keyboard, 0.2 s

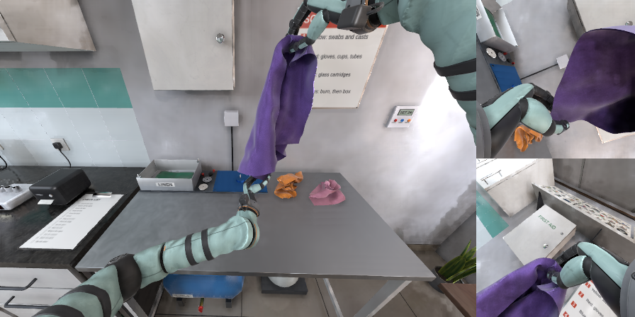R 111 -37 396, -34 66 66, -30 -75 59, 0, tips 13 37 102, 17 49 105, 4 46 104. L 89 318 437, 76 -36 54, 49 -25 -84, 22, tips 13 -22 105, 17 -57 105, 3 -57 105. Base. Head 1 27. Camera 599, 0 50 87, 100 0 0

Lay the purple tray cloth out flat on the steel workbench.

L> x3 thumb 0 -4 -1 index 0 1 0
